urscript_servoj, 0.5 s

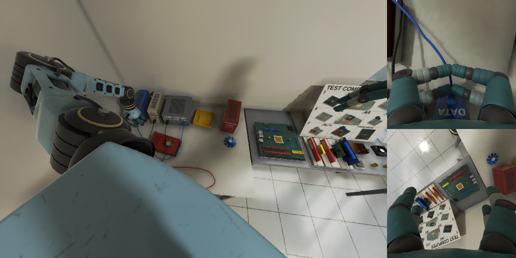R joints 94 26 -67 68 -96 115 131, 552 -174 426, 0 0 -100, 0 100 0, 112, tips 19 -66 131, 19 66 131, -19 66 131, -19 -66 131. L joints 43 94 -95 81 110 -54 -79, 211 576 41, -20 -14 -97, -57 82 0, 0, tips 19 5 107, 19 -5 107, -19 -6 107, -19 7 107. Torso joints 803. Base. Head 40 58. Camera 103 44 689, 41 34 -85, 64 -77 0
servoj([1.6440, 0.4607, -1.1611, 1.1870, -1.6801, 2.0058, 2.2868]) # right
rq_move(0) # right
set_thumb([0.019, -0.066, 0.131]) # right
set_index([0.019, 0.066, 0.131]) # right
set_middle([-0.019, 0.066, 0.131]) # right
set_ring([-0.019, -0.066, 0.131]) # right
servoj([0.7589, 1.6359, -1.6617, 1.4096, 1.9177, -0.9369, -1.3714]) # left
rq_move(255) # left
set_thumb([0.019, 0.005, 0.107]) # left
set_index([0.019, -0.005, 0.107]) # left
set_middle([-0.019, -0.006, 0.107]) # left
set_ring([-0.019, 0.007, 0.107]) # left
set_torso([0.803])
set_base([0.000, 0.000, 0.0000])
set_head([0.6981, 1.0128])

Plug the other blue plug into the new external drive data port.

servoj([1.6436, 0.4654, -1.1592, 1.1964, -1.6779, 2.0074, 2.2917]) # right
servoj([0.7571, 1.6444, -1.6611, 1.4229, 1.9164, -0.9331, -1.3689]) # left
rq_move(208) # left
set_thumb([0.019, 0.019, 0.109]) # left
set_index([0.019, -0.018, 0.109]) # left
set_middle([-0.019, -0.020, 0.109]) # left
set_ring([-0.019, 0.021, 0.110]) # left
set_base([0.000, 0.000, -0.0008])
